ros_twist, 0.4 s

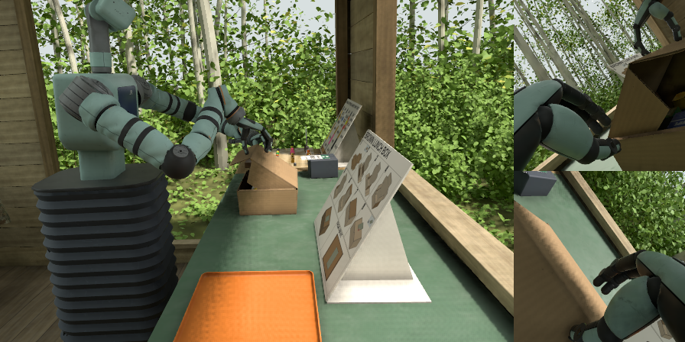R 493 -46 186, 5 0 -100, 99 14 5, 50, tips 13 8 104, 18 70 105, 3 71 105. L 520 188 127, 21 -69 -69, -52 52 -68, 16, tips 13 -25 105, 17 -54 105, 3 -54 106. Base. Camera 505 -1352 434, -1 97 -24, 100 0 -6

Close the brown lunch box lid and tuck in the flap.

right_twist: {linear: {x: 0.000, y: -0.001, z: 0.003}, angular: {x: 0.00, y: 0.00, z: 0.00}}
right_gripper: {position: 0.050}
right_thumb: {thumb_x: -0.003, thumb_y: 0.001, thumb_z: 0.000}
right_index: {index_x: 0.000, index_y: 0.000, index_z: 0.000}
right_middle: {middle_x: 0.000, middle_y: 0.000, middle_z: 0.000}
left_twist: {linear: {x: 0.001, y: -0.036, z: -0.013}, angular: {x: 0.08, y: -0.33, z: -0.63}}
left_gripper: {position: 0.017}
left_thumb: {thumb_x: 0.000, thumb_y: 0.000, thumb_z: 0.000}
left_index: {index_x: 0.000, index_y: 0.000, index_z: 0.000}
left_middle: {middle_x: 0.000, middle_y: 0.000, middle_z: 0.000}
cmd_vel: {linear: {x: 0.000, y: 0.000}, angular: {z: 0.000}}
